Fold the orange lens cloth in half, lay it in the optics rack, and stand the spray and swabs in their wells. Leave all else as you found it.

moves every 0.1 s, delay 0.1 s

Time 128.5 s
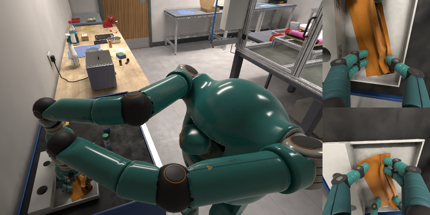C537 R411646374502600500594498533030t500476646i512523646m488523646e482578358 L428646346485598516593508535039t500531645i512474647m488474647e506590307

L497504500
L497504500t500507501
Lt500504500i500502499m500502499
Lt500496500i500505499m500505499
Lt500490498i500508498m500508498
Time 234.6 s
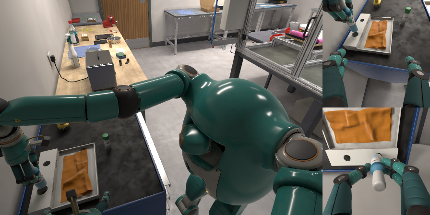C537 R404623340500600501533501406020t500482644i512519646m488520646e473576365 L444626316458561568588511545126t500575645i512426646m488426647e540606258

R499504497
R498503498
R499503499
R500502499
R500501499
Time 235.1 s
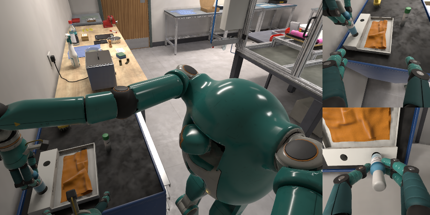C537 R403625338500600500533500406020t500482644i512519646m488520646e472578366 L444626316458561568588511545126t500575645i512426646m488426647e540606258

hold
hold
R500502501
R499504502
R499505501
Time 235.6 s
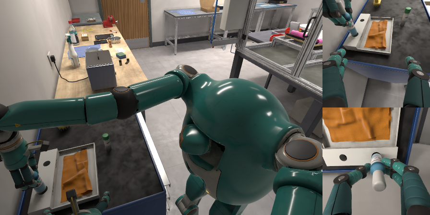C537 R403626338500600500533500406020t500482644i512519646m488520646e472578366 L444626316458561568588511545126t500575645i512426646m488426647e540606258

R499504501
hold
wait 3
R500501500
R500503500
R500504500
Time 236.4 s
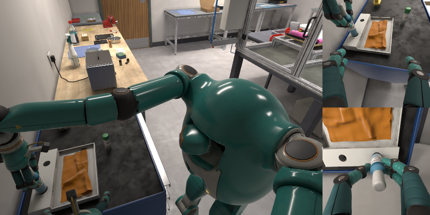C537 R402628339500600500533500406020t500482644i512519646m488520646e472579366 L444626316458561568588511545126t500575645i512426646m488426647e540606258

R500504500
R500504500
R500505500
hold
hold
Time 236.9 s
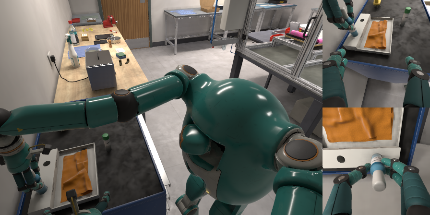C537 R402630339500600500533500406020t500482644i512519646m488520646e472580365 L444626316458561568588511545126t500575645i512426646m488426647e540606258

hold
hold
hold
R501499500
hold
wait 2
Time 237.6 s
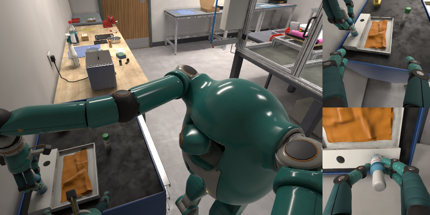C537 R403630339500600500533500406020t500482644i512519646m488520646e472580365 L444626316458561568588511545126t500575645i512426646m488426647e540606258

R500503500
R500506500
R501508499
R501507499
R501507500
R500507500
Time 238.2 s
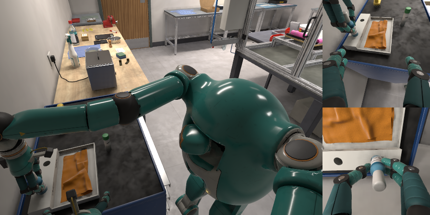C537 R403633338500600500533500406020t500482644i512519646m488520646e473582364 L444626316458561568588511545126t500575645i512426646m488426647e540606258

R500506500
R500505500
R500503500
R500504499
hold
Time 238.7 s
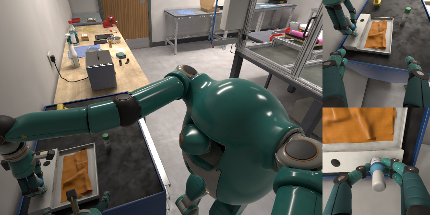C537 R403636338500600500533500406020t500482644i512519646m488520646e473583363 L444626316458561568588511545126t500575645i512426646m488426647e540605258

hold
R500503500t500512496i500490497m500490497
R500502500t500504499i500497499m500497499
R500501500t500499500i500501500m500501500
Rt500498500i500502500m500502500
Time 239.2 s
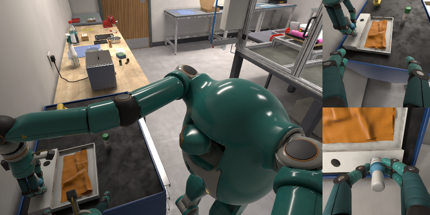C537 R403636339500600500533500406022t500481645i512519646m488520646e473583364 L444627316458561568588511545126t500575645i512426646m488426647e540606258

Rt500497500i500503500m500503500
Rt500497500i500504500m500504500
Rt500488500i500511500m500511500
Ri500510501m500510501
Rt500492501i500508501
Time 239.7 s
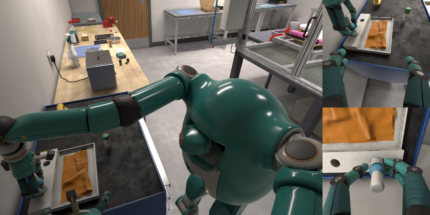C537 R403636338500600500533500406039t500472645i512527646m488528646e473583363 L444626316458561568588511545126t500575645i512426646m488426647e540606258

hold
hold
R500499500t500499500
R500498500
R500497500
R500496500 L500500500
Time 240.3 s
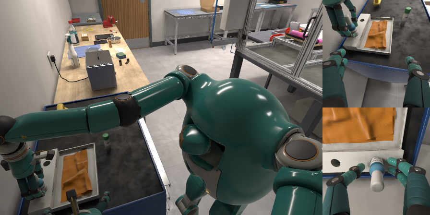C537 R403636338500600500533500406049t500466646i512532647m488533647e473583364 L444626316458561568588511545126t500575645i512426646m488426647e540606258

R500495500i500501500m500501500
R500494500
R500493500
R500493500
R500492500t500499500
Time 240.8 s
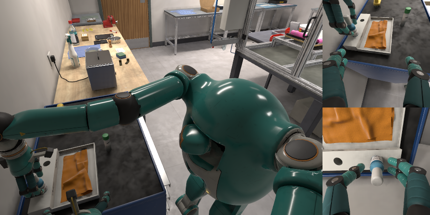C537 R403633338500600500533500406050t500466646i512533647m488533647e473581364 L444626316458561568588511545126t500575645i512426646m488426647e540606258

R500491500
R500491500
R500490500
R500489500
R500487500
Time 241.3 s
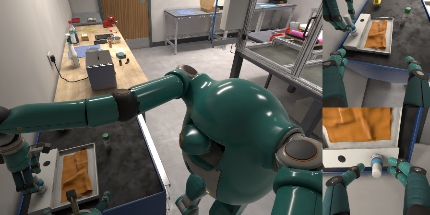C537 R403628338500600500534500406051t500465646i512533647m488533647e472579365 L444626316458561568588511545126t500575645i512426646m488426647e540606258

R500485501
R501484501
R501486500
R501492500
hold
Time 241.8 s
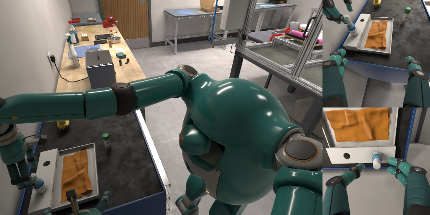C537 R403620339500600500534500406051t500465646i512533647m488533647e471575367 L444626316458561568588511545126t500575645i512426646m488426647e540605258

R500500500
hold
R500499500
R501496501
R503493503
R508492509
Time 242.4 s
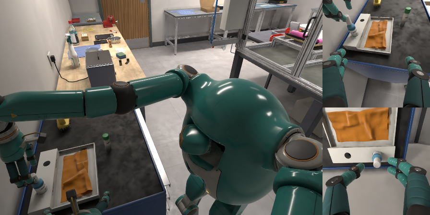C537 R403618339500600500533500406051t500465646i512533647m488533647e471574367 L444626316458561568588511545126t500575645i512426646m488426647e540606258

R513493515t500501500e524490484
R518494520
R521496524i500499500m500499500
R520499525
R520500525t500501500
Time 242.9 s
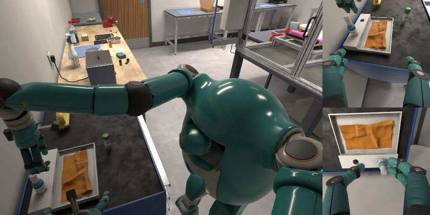C537 R411615348500600500533500406050t500466646i512533647m488533647e484570359 L444626316458561568588511545126t500575645i512426646m488426647e540605258

R521501526
R521501528i500499500m500499500
R522501529e519495494
R522501529t500501500e519488497
R522502528e517489497
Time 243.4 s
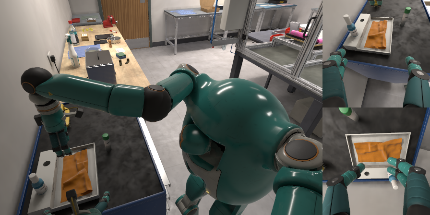C537 R423616363499600500533500406049t500466646i512532647m488532647e496569353 L444626316458561568588511545126t500575645i512426646m488426647e540605258

R522504528i500499500m500499500
R519503525
R517501522t500501500
R516503519
R514504516
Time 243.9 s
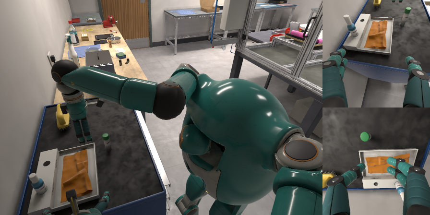C537 R434617377499600500534500406047t500467646i512531647m488531647e504566351 L444626316458561568588511545126t500575645i512426646m488426647e540606258

R512504513
R510505511i500499500m500499500
R509506510500501499500
R509507508
R508507507
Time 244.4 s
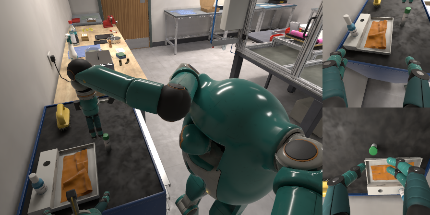C537 R441619384500600500533500406046t500468646i512531647m488531647e507567350 L444626316458561568588511545126t500575645i512426646m488426647e540606258

R507506506t500501500
R505506505e504500499
R504506505e503499500
R504505504
R503506503
